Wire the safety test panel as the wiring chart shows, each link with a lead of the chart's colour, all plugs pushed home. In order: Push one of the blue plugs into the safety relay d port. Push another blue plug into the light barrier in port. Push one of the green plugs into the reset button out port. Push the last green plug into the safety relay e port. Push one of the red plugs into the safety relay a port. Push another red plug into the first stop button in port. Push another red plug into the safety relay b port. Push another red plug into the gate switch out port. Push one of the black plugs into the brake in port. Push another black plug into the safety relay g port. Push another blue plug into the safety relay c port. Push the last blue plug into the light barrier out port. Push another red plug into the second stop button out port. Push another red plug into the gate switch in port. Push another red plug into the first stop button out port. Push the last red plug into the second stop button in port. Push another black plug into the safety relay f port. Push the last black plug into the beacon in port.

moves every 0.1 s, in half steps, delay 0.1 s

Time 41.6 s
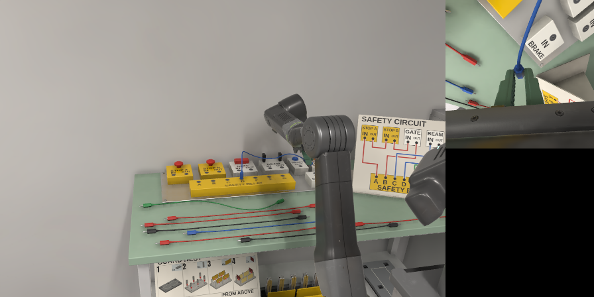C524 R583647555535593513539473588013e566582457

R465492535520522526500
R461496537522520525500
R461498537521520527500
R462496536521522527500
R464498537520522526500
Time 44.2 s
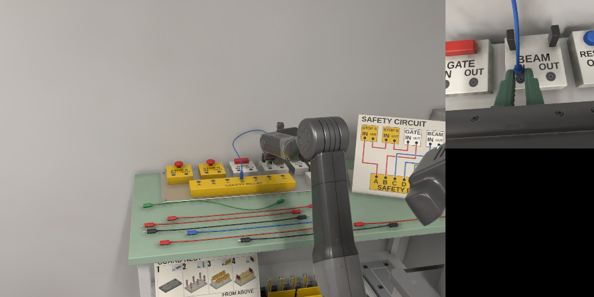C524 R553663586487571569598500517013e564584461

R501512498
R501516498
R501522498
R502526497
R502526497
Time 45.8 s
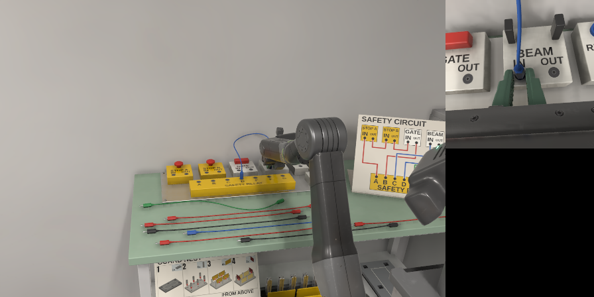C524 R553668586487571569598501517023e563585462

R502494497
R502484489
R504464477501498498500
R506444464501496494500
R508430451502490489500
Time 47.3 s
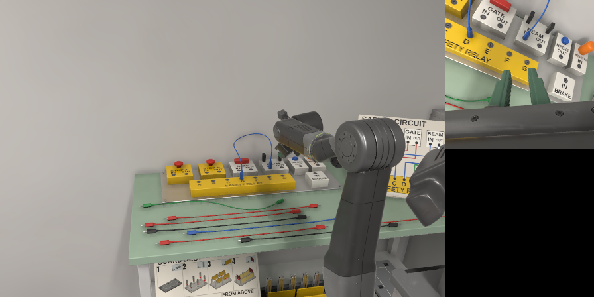C524 R557635544488571569576462553023e574570415

R494516471492478470500
R494522487490480470500
R492526493488480469500
R492526493488480469500
R494526494488480469500
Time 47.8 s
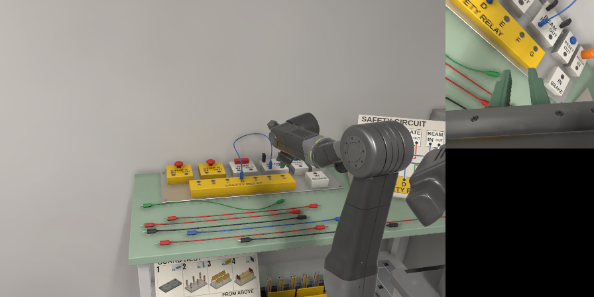C524 R556639536495578562550448569023e574569412

R493526496488480469500
R493524496490480470500
R491524495490480470500
R492524493488480469500
R494526494488480469500
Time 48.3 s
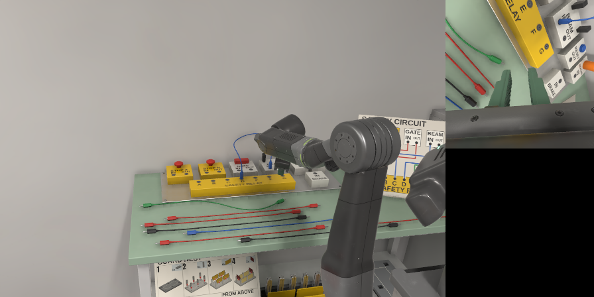C524 R554646535507584554521446582023e571570418

R494526494490480470500
R494524494491480469500
R492524493489480468500
R491524495488480469500
R494526494490480470500
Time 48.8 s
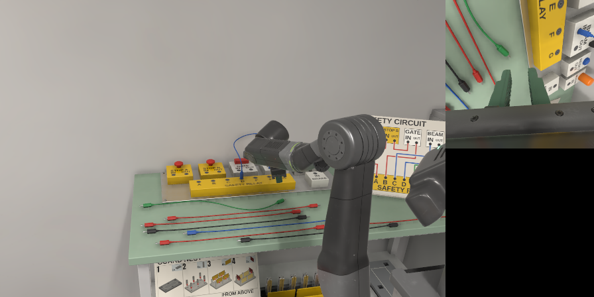C524 R552653533522585547490454588023e567571424

R494524494490480470500
R494524494488480469500
R493524496488480469500
R494524494490480470500
R494524494490480470500
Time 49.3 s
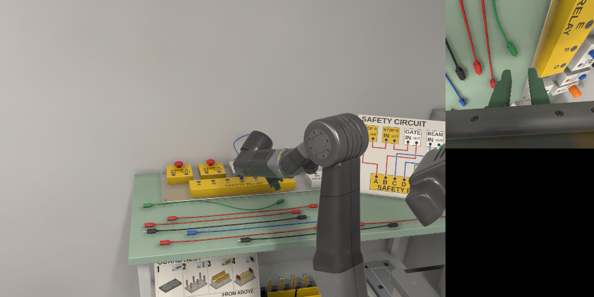C524 R550660532538582544462471588023e561573431

R494524494490478470500
R491524495490480470500
R494522494490482470500
R496518495491484476500
R498512496494488483500
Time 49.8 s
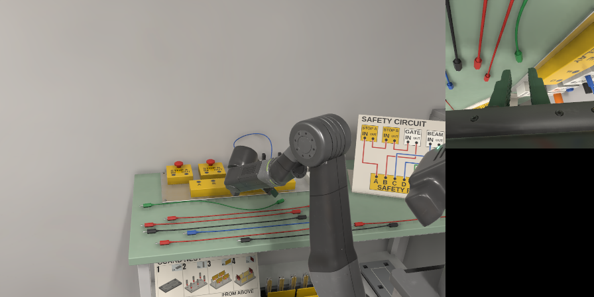C524 R548667531551574544441493580023e554576437

R499506497496494491500
R501502498499498497500
R501500498
hold
hold
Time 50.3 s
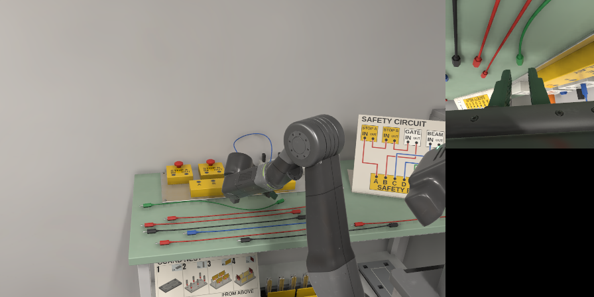C524 R548669531555570545436500577023e552577438

R512504507500502500500
R523512516500504500500
R535522528500506500500
R541528532500508500500
R535532528500506500500
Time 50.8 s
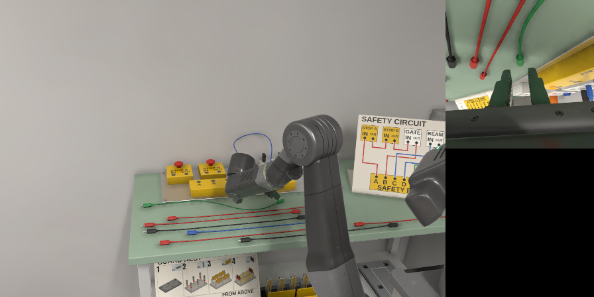C524 R552671534556570544438500579023e552578442

R523530516500504500500
R512524507
R506514501
R503506499
hold
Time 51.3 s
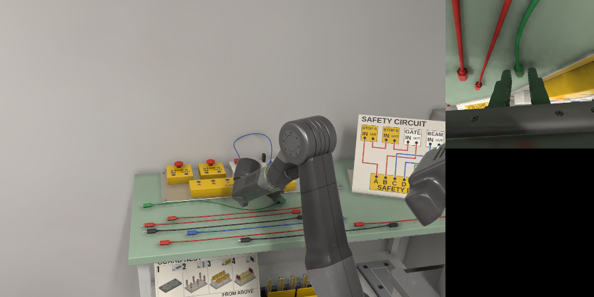C524 R557679539557571541441501581023e551581448

hold
R501498498502500501477
hold
R501498498500500500500
hold
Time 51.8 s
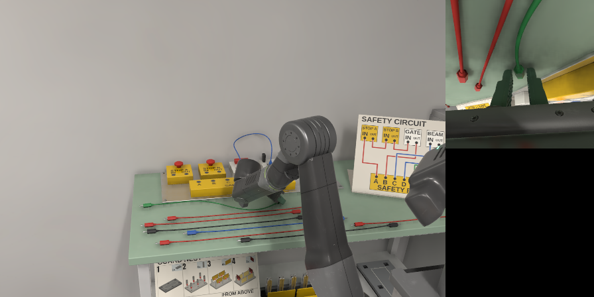C524 R557679539557571542441500581013e551581449

hold
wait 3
R503488499
R504474498502502501500
R508456498503506507500
R513446501503510511500
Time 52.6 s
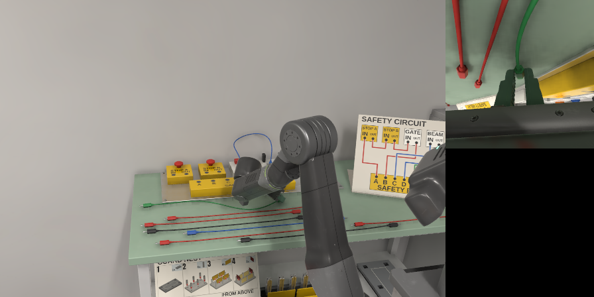C524 R557676539557571542441500581013e552580447

R524444503506516517500
R530448504510520522500
R535450504511524525500
R535452504511524525500
R536456506511524525500
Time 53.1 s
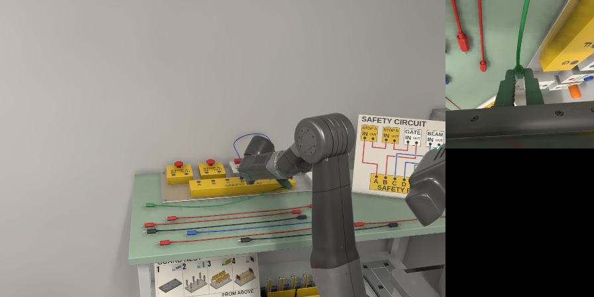C524 R564663540551577538456485588013e559576440

R538456507511524525500
R543460507512524526500
R545464506511524528500
R547468507510526527500
R549468508511526525500
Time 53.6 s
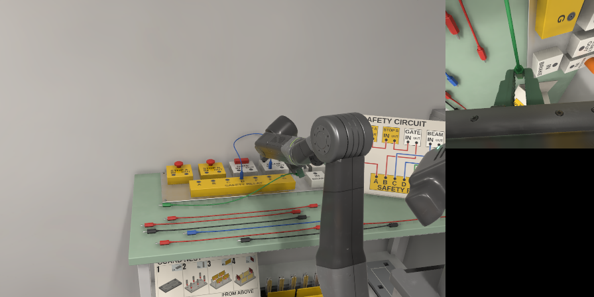C524 R574652542539585536482468593013e566573435

R550470509511524525500
R550470509511524528500
R548470510511524528500
R545472511511524525500
R533480520511524525500
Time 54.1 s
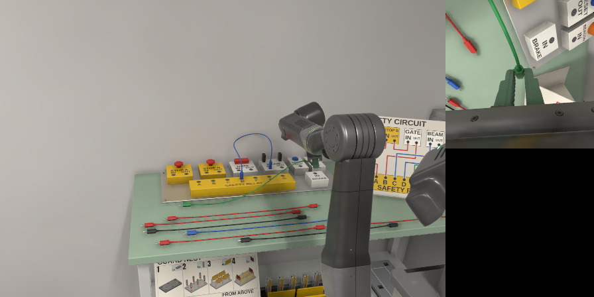C524 R588644545525589537513459590013e572572433

R521488531511524525500
R506494544511524525500
R495500551511524528500
R489504554511524528500
R489504557512524526500
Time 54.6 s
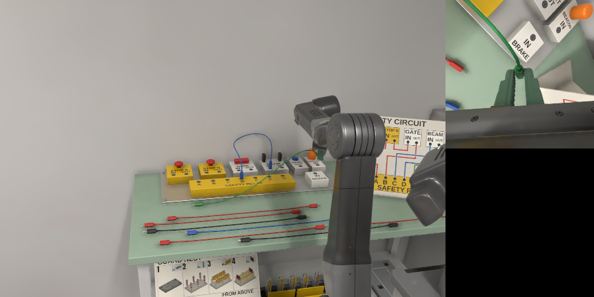C524 R592642554512590542543457579013e574574439

R489502557512524526500
R488502556511524528500
R489502554511524528500
R490504555512524526500
R490504555512524526500
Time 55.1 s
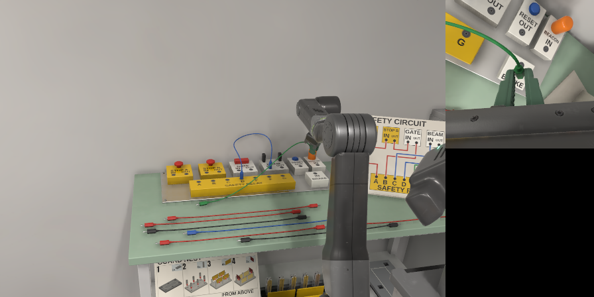C524 R589643570500587549570464562013e575578450

R489504554511524528500
R490504552511524528500
R491510550511524525500
R491522541511524525500
R493534531512524526500
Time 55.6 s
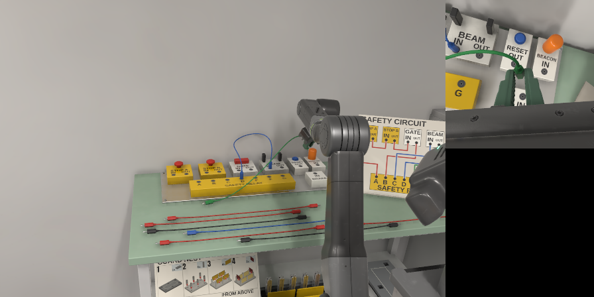C524 R587645585492581559589479541013e576583460

R497544521512524526500
R497550517511522525500
R497550512509518520500
R499546506506512513500
R497534501502506508500
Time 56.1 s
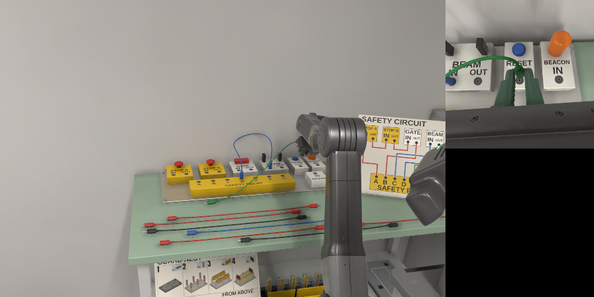C524 R585657591488572568598497520013e576586464

R498520499501502503500
R499508497
hold
hold
R498502499
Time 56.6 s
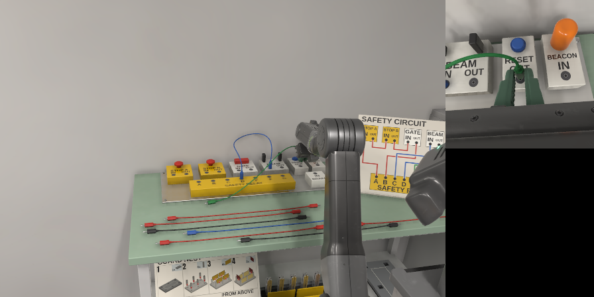C524 R585663592488571569598500518013e576587466

R497506498
R497510498
R499512497
R501518498
R501522498
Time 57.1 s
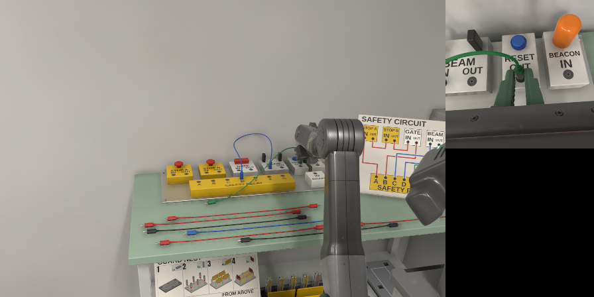C524 R585665592488571569598500518013e576587467

R501526498
R499526497
R499524497
hold
R499504497
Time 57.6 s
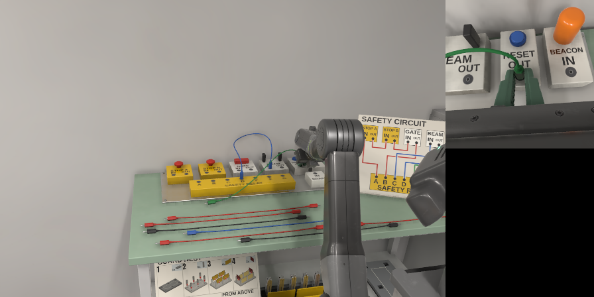C524 R585668592488570571598500518013e576588468

R499496497
R499494497
hold
hold
R499494497500500500510
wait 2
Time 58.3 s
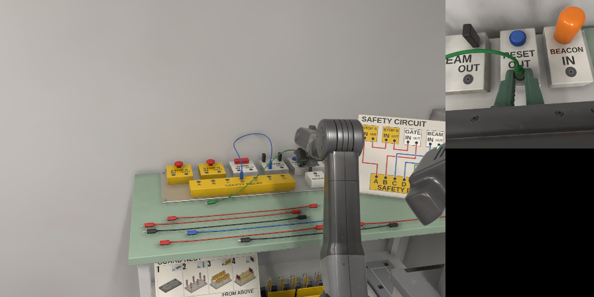C524 R585668592488571569598500518013e576588468

hold
hold
hold
R500494496
R502484489
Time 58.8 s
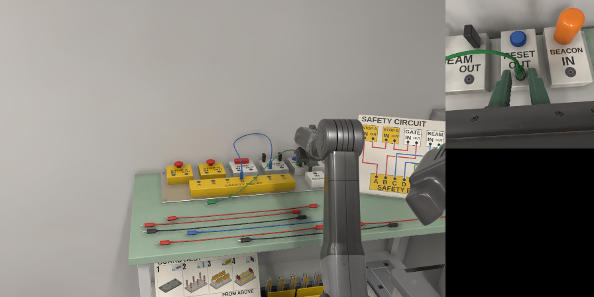C524 R585667592488571569598500518023e576588467

R503466479501502503500
R506448466500504504500
R507434453498508508500
R508428444496514514500
R509424438498520520500
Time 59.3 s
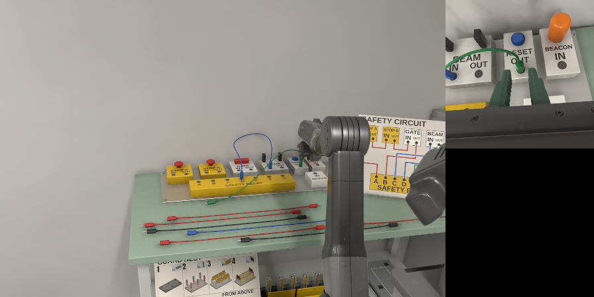C524 R586657585487571569599504514023e577583459

R509424435496524523500
R502432431496524523500
R490446427496524523500
R476462420494526525500
R463476415494526525500
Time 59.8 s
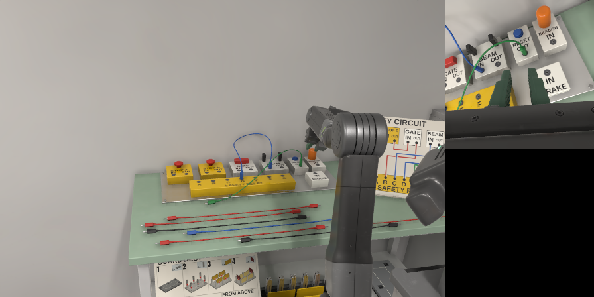C524 R587639567488571569597524493023e577574438

R458484411494524525500
R455488412494524525500
R453494423493522524500
R448502439487520522500
R447514461479516520500
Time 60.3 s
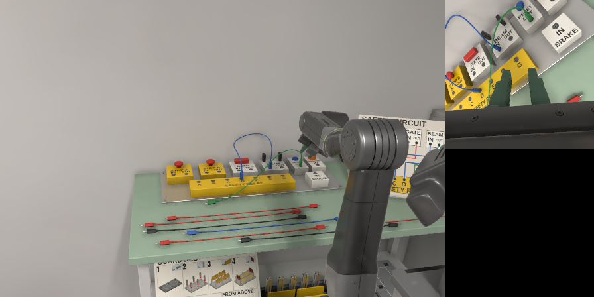C524 R576635545487571569585544470023e575570415

R441522481473510519500
R438526495470508519500
R437524500470508519500
R437522500468508518500
R436520499468508518500
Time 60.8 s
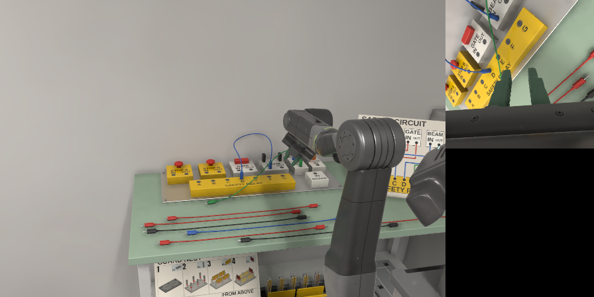C524 R560640540481583552572548450023e574570419

R436520499468508518500
R436520499470506519500
R436520499470506519500
R436518499468508518500
R436518499468508518500
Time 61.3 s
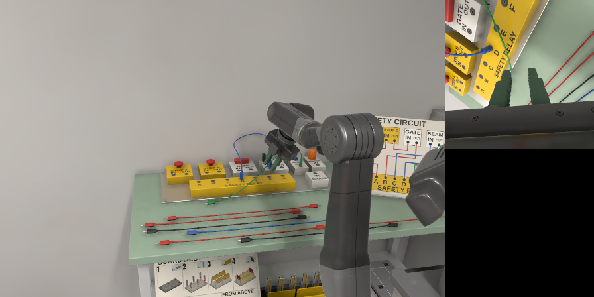C524 R542646540469591528560542432023e569573433

R436520499470508519500
R437520497470508519500
R437518497470508519500
R439522496468508518500
R444530497468508518500
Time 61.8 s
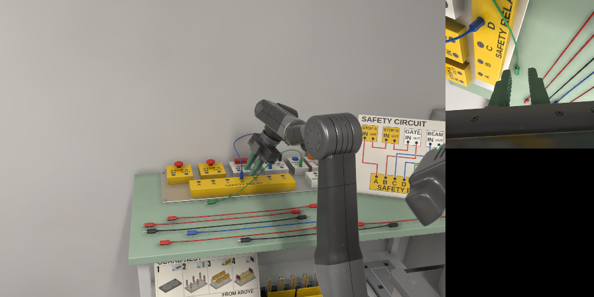C524 R525652540455589505548528417023e564578447

R449538500470508519500
R454544498470508519500
R457546498470508519500
R462544498473506519500
R469536498477506514500
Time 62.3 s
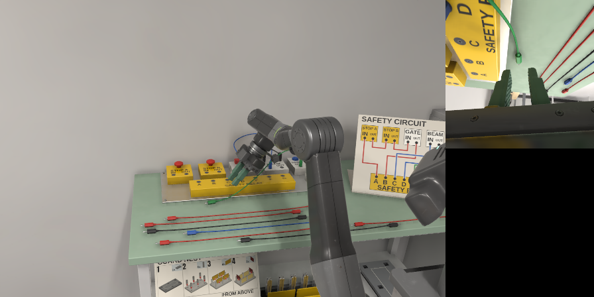C524 R511663540440578484538510408023e560585461

R478524498482504510500
R488512497490502505500
hold
hold
R501498498
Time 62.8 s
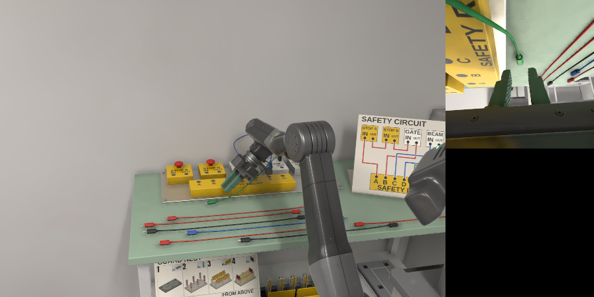C524 R506669539434571476534500406023e558590468

hold
R495502497
R484508492
R468518488500498500500
R453526481500496500500
R453532481
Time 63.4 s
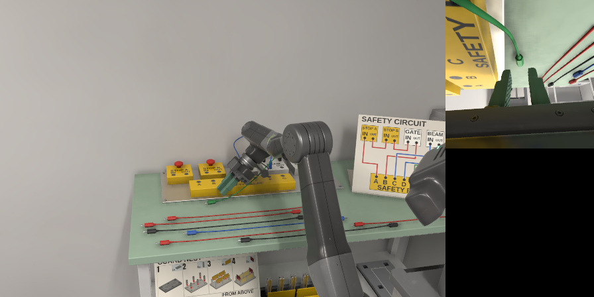C524 R501672538434571475535500406023e556591468

R467532485
R484526492
R493518496
R498510496
hold
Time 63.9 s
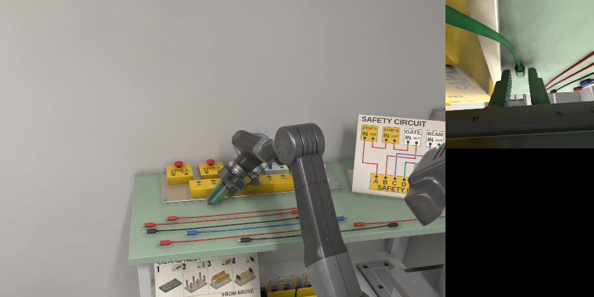C524 R494679536434571475536500407023e552593469

hold
R503498499500498500477
hold
hold
hold
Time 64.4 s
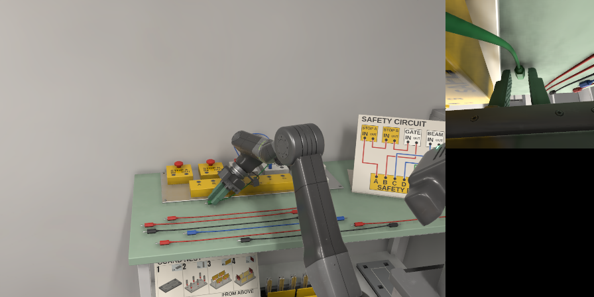C524 R494679535434571474537500407017e552593470

hold
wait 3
R501486498
R501472498502500501500
R507454497507496497500
R514444497513492494500
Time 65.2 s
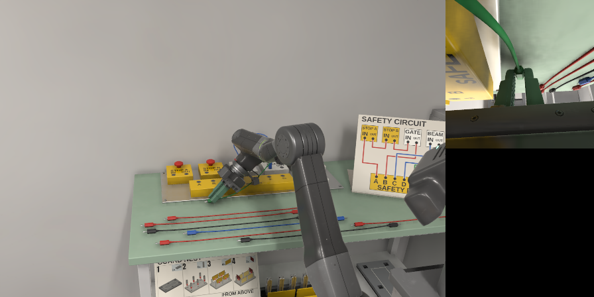C524 R494676535434571474537500407013e552592469

R521440496520486491500
R527444498524482487500
R532448498525480485500
R533450496528480484500
R535450496528480484500
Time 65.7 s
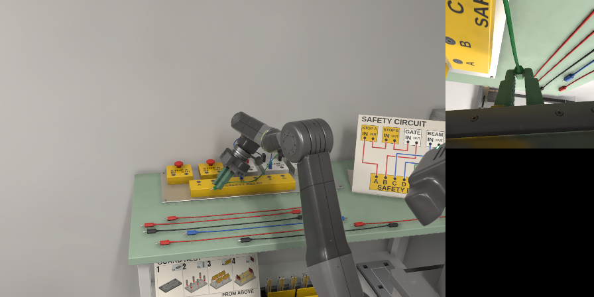C524 R500662535445581480549512414013e554586460

R536452494528480484500
R543458495528480484500
R547462496528480484500
R550464495529480483500
R550464495529480483500
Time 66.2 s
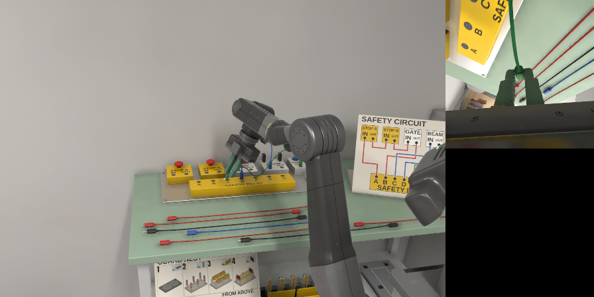C524 R510650534460591494567525430013e557580449

R549466497528478484500
R547468500528480484500
R542476511528480484500
R534484525528480484500
R527496540528480484500
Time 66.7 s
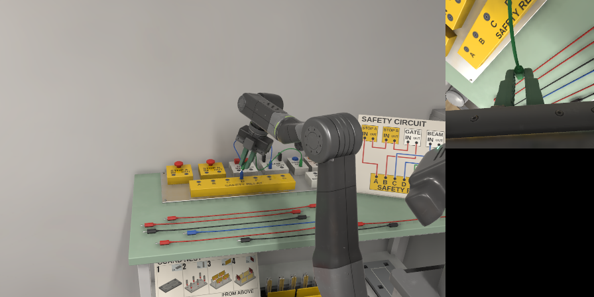C524 R523642535473596513582530452013e562575438

R524502549529480483500
R524506554529480483500
R521506555530480485500
R521506555530480485500
R521506555528480484500
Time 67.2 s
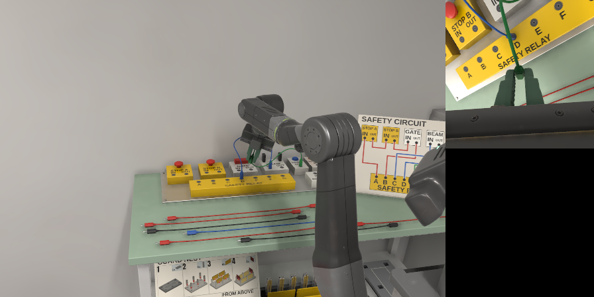C524 R529643548483593533594525476013e562575439

R522508553528480484500
R521512547530480485500
R517522538530480485500
R513534529530480485500
R510546522528482484500
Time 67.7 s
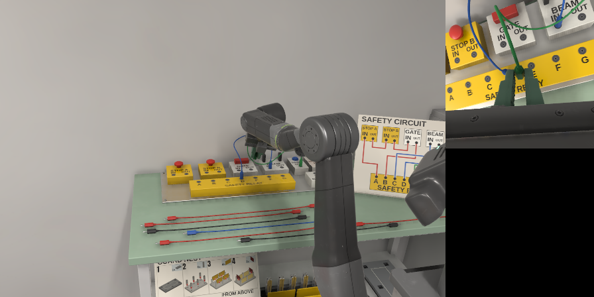C524 R535646562488583554599514500013e561576442

R508552514527482486500
R505552508521486489500
R502546504516490493500
R500536500509494496500
R501522498
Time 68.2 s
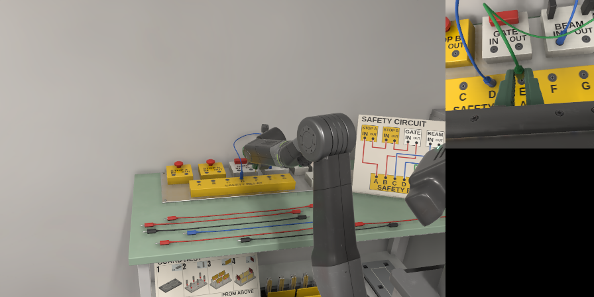C524 R536660566488572568599501516013e560577445

R501510498
hold
hold
hold
R502502497
R502506497
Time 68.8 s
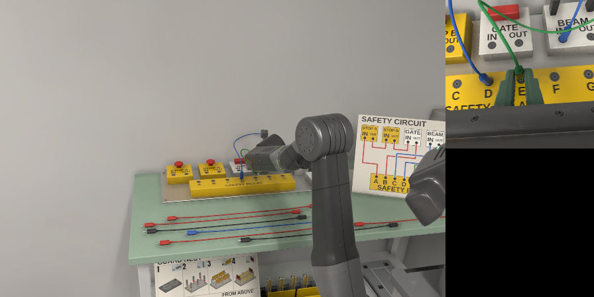C524 R536663566488571569598500517013e560578446

R504510498
R501512498
R501518498
R501524498
R502526497
